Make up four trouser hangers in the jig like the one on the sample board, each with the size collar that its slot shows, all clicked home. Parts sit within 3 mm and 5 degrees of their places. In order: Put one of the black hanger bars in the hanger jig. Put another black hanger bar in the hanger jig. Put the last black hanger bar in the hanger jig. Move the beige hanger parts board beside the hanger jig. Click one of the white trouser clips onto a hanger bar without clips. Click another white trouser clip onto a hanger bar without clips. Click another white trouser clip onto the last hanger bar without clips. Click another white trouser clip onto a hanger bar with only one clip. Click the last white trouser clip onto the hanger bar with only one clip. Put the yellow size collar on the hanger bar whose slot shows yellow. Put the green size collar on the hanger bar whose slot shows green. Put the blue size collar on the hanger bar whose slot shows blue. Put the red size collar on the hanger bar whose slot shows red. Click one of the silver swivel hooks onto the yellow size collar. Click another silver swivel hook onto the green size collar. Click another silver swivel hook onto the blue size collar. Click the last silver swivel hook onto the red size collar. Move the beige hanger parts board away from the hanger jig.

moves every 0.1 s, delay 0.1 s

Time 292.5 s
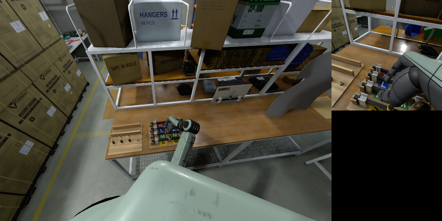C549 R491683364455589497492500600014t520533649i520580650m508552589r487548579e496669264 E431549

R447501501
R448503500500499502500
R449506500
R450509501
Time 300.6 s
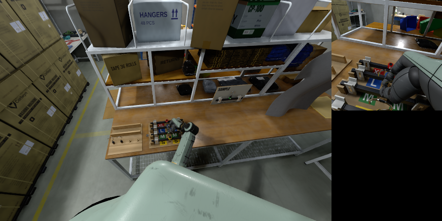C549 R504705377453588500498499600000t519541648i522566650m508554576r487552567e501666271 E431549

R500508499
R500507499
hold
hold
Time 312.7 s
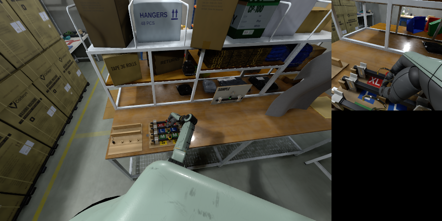C548 R503707393453588495488499599000t521541649i522566650m508554576r486552567e507657289 E431549

R499504499t500507498i501494498
R499502498t500500499i500501500
hold
Rt501500500i500501500
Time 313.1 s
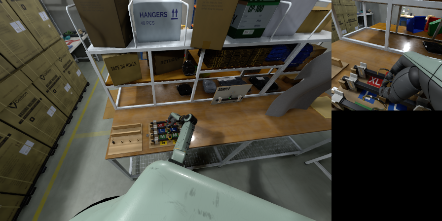C549 R503707392453588495488499599002t521540648i522568650m508554576r486552567e507657288 E431549

Rt500499500i500501500
Ri500501500
Rt500495500i499505500m500500501r500500501
Rt499491500i498513499m500500502r500498505
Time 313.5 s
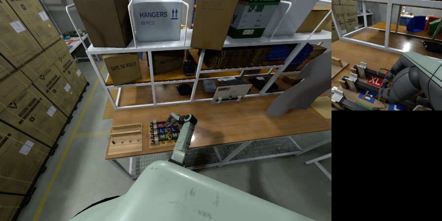C549 R503707392453588495488499599005t521538649i522569650m508554576r486552567e507657288 E431549

Rt498488500i497517499m500499509r500499506
R502495501t499499500i499504500m500499506r501499506
R508485501t499500500i500500501m500497506r501499506
R514475502m500498505r500499505
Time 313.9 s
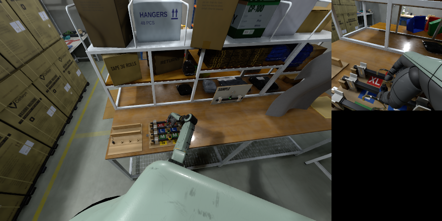C549 R504705392453588495488499599016t520531649i520580650m508552583r487550575e508657288 E431549

R520466503t499501500r500499505
R515460501t500502500r500499503
R499457496m499501502
R479464491
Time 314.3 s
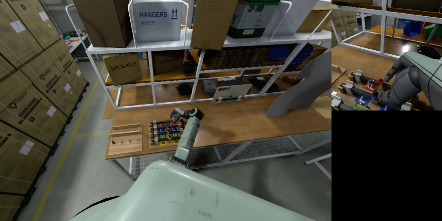C549 R509688392453588495488499599014t520532649i520580651m508551588r487548580e510655290 E431549

R462476488
R451487487m500501501
R447494487m500501501
R447498487
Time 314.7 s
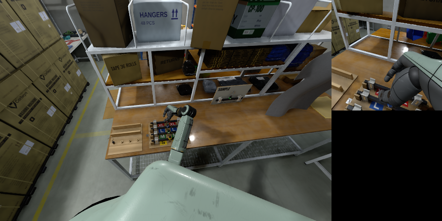C549 R490680387454589495488499599014t520533649i520580651m508552589r487548580e501660284 E431549

R447500486500500501500
R447503485
R448507486
R450508487500500501500
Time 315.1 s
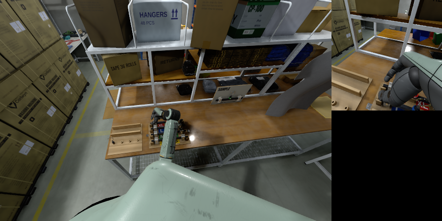C549 R466682381454588495489499599015t520533649i520580651m508552589r487548580e491665276 E431549

R450505487
R450504486
R450505486500500501500
R450507486
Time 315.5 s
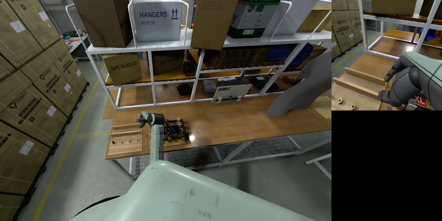C549 R443684375453588495489499599015t520533649i520580651m508552589r487548580e484668269 E431549

R449509485
R450510484
R451512485500501501500
R451513484
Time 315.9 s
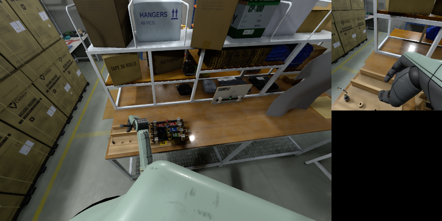C549 R421689369453588495490500599015t520533649i520580651m508552589r487548580e479669264 E431549

R451514483
R452516484
R455522487
R465528491
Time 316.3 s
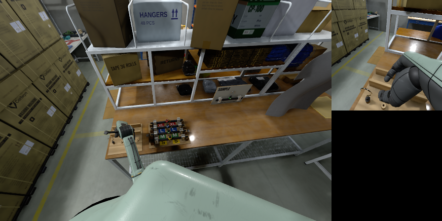C549 R399697362453588496490500599015t520533649i520580651m508552589r487548580e474669261 E431549

R482533495
R495533498
R500527499
R501518500
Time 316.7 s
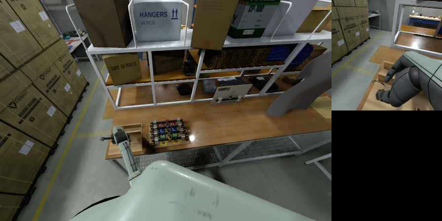C549 R394710361452588495490500599015t520533649i520580651m508552589r487548580e473670260 E431549

R501508501
hold
R500500500
hold
R497504499t500503500i500495500
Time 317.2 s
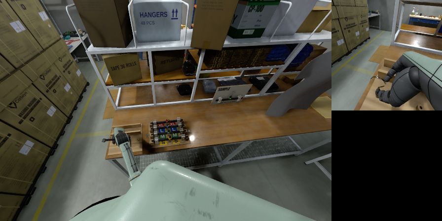C549 R394712361452588496490499599015t520533649i520580651m508552589r487548580e473670260 E431549

R491512499t500505500i501493500
R487517498i501493500
R489518498t500504500i501493500
R493514498t500504500i501493500
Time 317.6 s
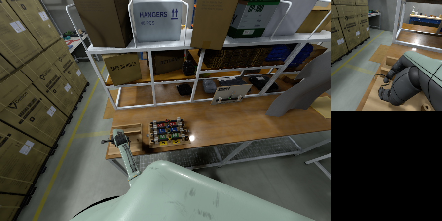C549 R390718360452588495490499599007t520537649i521573651m508552589r487548580e472669261 E431549

R498506499t500504500i501493500
Rt500504500i501493500
Rt499500500i500496499
Rt500504498i500494497m500500499r500500499
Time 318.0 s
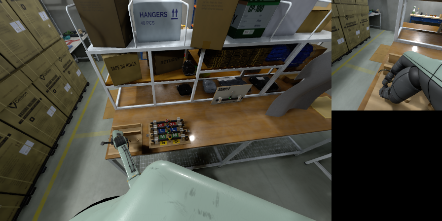C549 R389721360452588496490499599000t520540649i522567651m508552589r487548580e471669261 E431549

Rt501509497i501491496m500500496r500500496
Rt502513496i502489496
R500500500m500500496r500500496
Ri502489496m500500496r500500497
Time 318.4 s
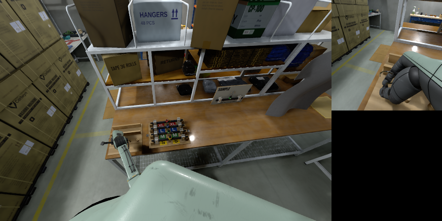C549 R389721360452588496490499599000t520541648i522565650m508552586r487548576e471669261 E431549

R500495500t501512497r500500497
R500484499i502488496m500500496r500501497
R501471499m500500496r500501497
R501459500r500501497
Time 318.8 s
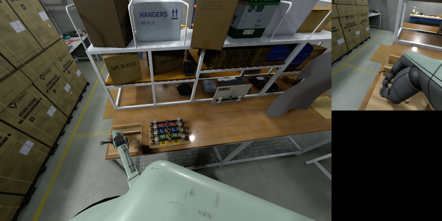C549 R389716360452588496490499599000t520541648i522565650m508552581r487549572e472669260 E431549

R503453502m501500497r500501497
R509452506
R520459511m500501498r500501498
R535472518
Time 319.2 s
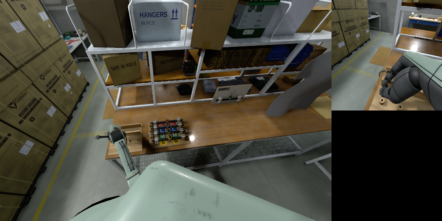C549 R392696362452588496490499600000t519541648i522565650m509552577r487550569e472669263 E431549

R546483522
R550488523
R550491522
R549493521
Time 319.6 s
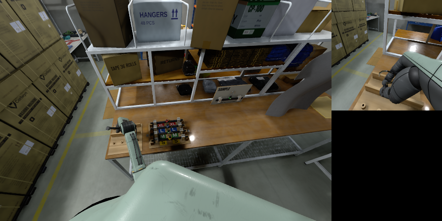C549 R412688370452588496490499599000t519541648i522565650m508553577r487551568e476668267 E431549

R549494521
R549496522
R549498522
R549499521
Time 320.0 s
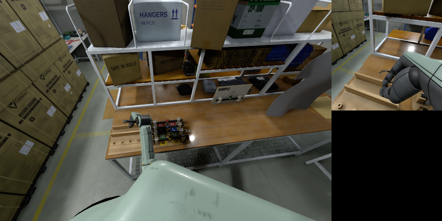C549 R435686380452587496490499599000t519541648i522565650m508553577r487551568e482666274 E431549

R550500520
R550501521
R550502522t503512496m500501499r500501499
R550503521
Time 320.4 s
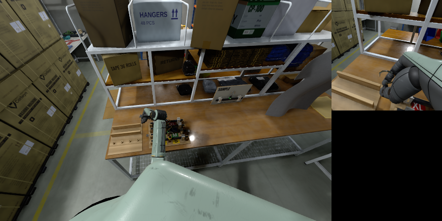C549 R457686389452587496490499599000t519541648i522565650m508553577r487551568e490663282 E431549

R549504519
R548505519
R547507520
R549511521
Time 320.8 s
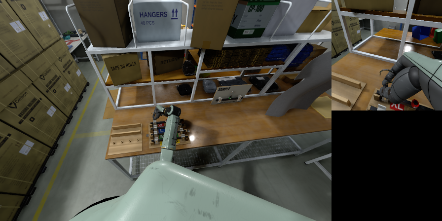C549 R479688398452587495489499599000t520542648i522565650m508554576r486552567e499657291 E431549

R547516520
R539520517
R527522511
R514521505501500499500
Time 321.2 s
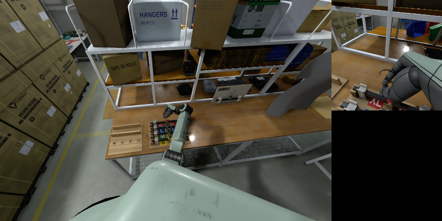C549 R498696406451587495489500599000t520542648i522565650m508554576r486552567e508648300 E431549

R505516502
hold
hold
R499501499
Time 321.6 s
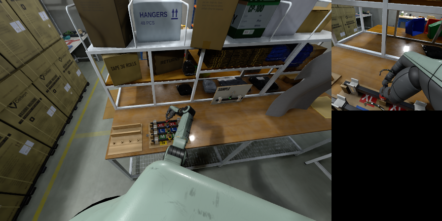C549 R501702407452587496489499599000t520542648i522565650m508554576r486552567e509647301 E431549

hold
hold
R498500499502500497500
R497502497503500496500
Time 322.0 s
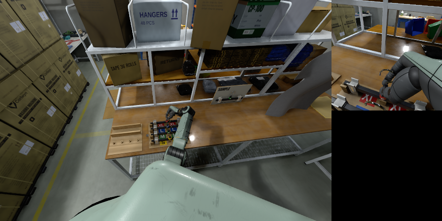C549 R501702407453588496489499599000t520542648i522565650m508554576r486552567e508649300 E431549

R497505496502500497500
R498507497501500499500
R499504499
R500502500
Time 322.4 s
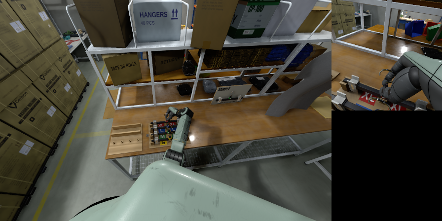C549 R500704406456590499489496599000t520542648i522565650m508554576r486552567e507651298 E431549

hold
hold
R501503499
R501507500
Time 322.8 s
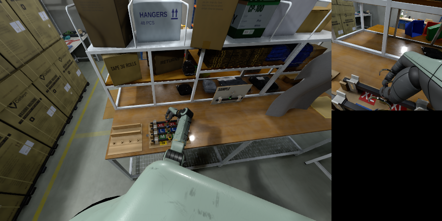C549 R500705406456590499489496599000t520542648i522565650m508554576r486552567e507651297 E431549

R501509500500501500500
R501507501
hold
hold
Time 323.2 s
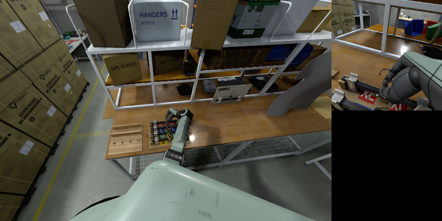C549 R500707407456590499490496599000t521542648i522565650m508554576r486552567e507650298 E431549

hold
R500501499t500506499i501494498
R500499499t499500500i500501500
R500499499t500499500
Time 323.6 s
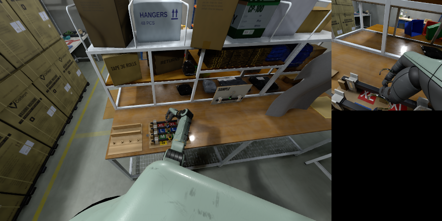C549 R500707406456590499490496599000t521541648i523566650m508554576r486552567e507651298 E431549

hold
Rt501499500i500500499
Rt501499500i500501500
Rt501497500i500503500
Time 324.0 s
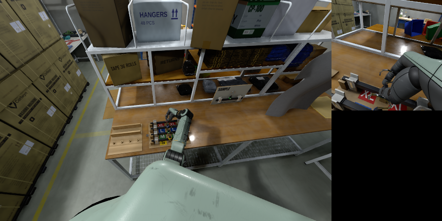C549 R500707406456590499490496599002t521539648i522567650m508554576r486552567e507651297 E431549

R501497501i499503500
R504492501t500499500
R506489500t499501500i499502500m500500502r500499502
R506488499i500503500m500498505r500497507
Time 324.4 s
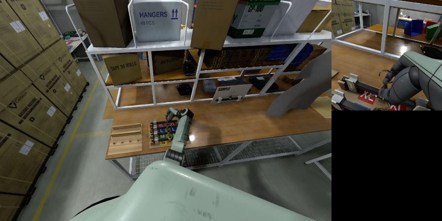C549 R501704406456590499490496599006t521537648i522570650m508554576r486552567e508650297 E431549

R506488500t499502500i500503500m500498509r500497509
R506488500t499501500m500499505r500498508
R506488500i499501500m500500503r500500506
R507488500m500500503
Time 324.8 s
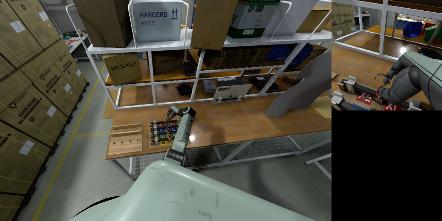C549 R504699406456590499490496599005t520539648i522573650m508552583r487548577e509650298 E431549

R507488501r500500502
R507489501m500500503
R505491500m500500503
hold
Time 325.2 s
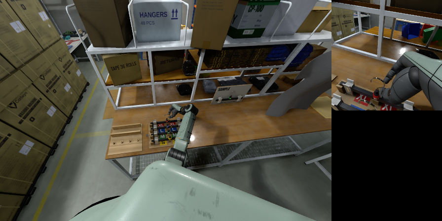C549 R507694406456590499490496599005t520539648i521573650m508552587r487548579e510649299 E431549

Rm500500502
R499500500
hold
R499495501
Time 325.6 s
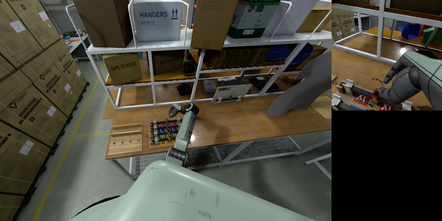C549 R507694406456590499490496599005t520539648i521573650m508552589r487548579e510649299 E431549

R499487501
R499480501
R500477500
R500482499
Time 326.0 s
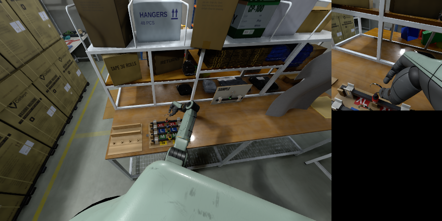C549 R507686407456590499490496599005t520539648i521573650m508552589r487548579e510648299 E431549

R500491499
R500498499
hold
hold
Rt499499501i500503501m500500501
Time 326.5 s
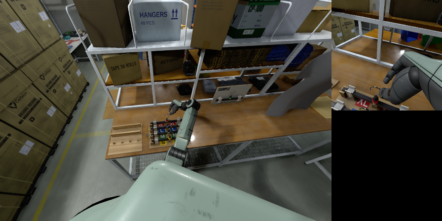C549 R507684406456590499490496599005t520539648i521573650m508552589r487548579e511648299 E431549

Rt499488503i500515503m499501511
R500500500t499470503i503532503m498517541
Rt500458500i506539500m497550556
Rt501461496i506534496m501567544
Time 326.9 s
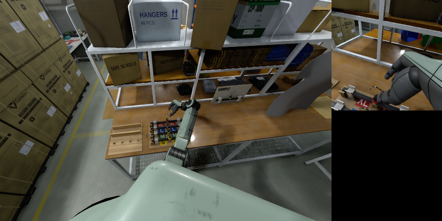C549 R507684406456590499490496599057t519511652i524605654m506569632r487548579e511648300 E431549

Ri507520496m502548518
Rm502527501
Rm501512499
hold
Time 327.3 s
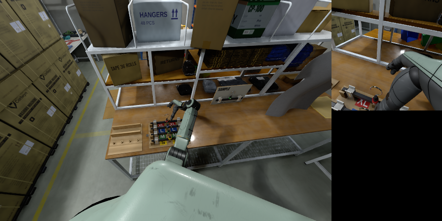C549 R507684406456590499490496599115t520487648i530623650m508623650r487548579e511648300 E431549

Rt500504501i501500500m500498500
R493499497t500508501i500496500m500493500
R483497494t500511501i500493500m500490500
R471497491500500498500t499511500i500492499m500490500
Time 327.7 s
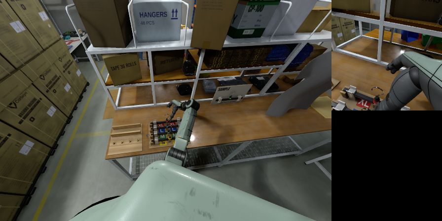C549 R503683405456590499490496599104t520495649i530618652m508618650r487548579e508650298 E431549

R462499488500500497500t499510500i500494498m500489500
R455501487500499496500t500510500i500494499m500489500
R451503488500499494500t500511500i500492500m500489500
R450504489500500493500t500511500i500490500m500489500
